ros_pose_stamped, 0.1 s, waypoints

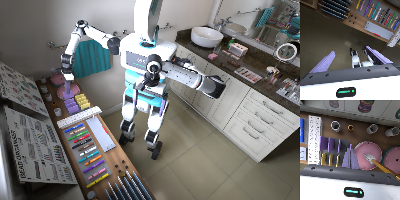R 311 -492 104, 18 -10 -98, -50 -87 0, 2. L 408 168 353, 0 0 -100, 0 -100 0, 128. Base. Camera 965 352 961, -70 -22 -68, -40 91 10
right_pose: {position: {x: 0.3106, y: -0.4918, z: 0.1044}, orientation: {x: 0.961, y: -0.255, z: 0.102, w: 0.027}}
right_gripper: {position: 0.0017}
left_pose: {position: {x: 0.4080, y: 0.1684, z: 0.3527}, orientation: {x: 1.000, y: 0.001, z: -0.001, w: 0.000}}
left_gripper: {position: 0.1280}
base: {forward: 0.0000, left: 0.0000, turn_left: 0.000}

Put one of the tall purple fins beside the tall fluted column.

right_pose: {position: {x: 0.2206, y: -0.5297, z: 0.1675}, orientation: {x: 0.961, y: -0.257, z: 0.100, w: 0.026}}
right_gripper: {position: 0.0000}
left_pose: {position: {x: 0.4077, y: 0.1679, z: 0.3534}, orientation: {x: 1.000, y: 0.001, z: 0.000, w: 0.000}}
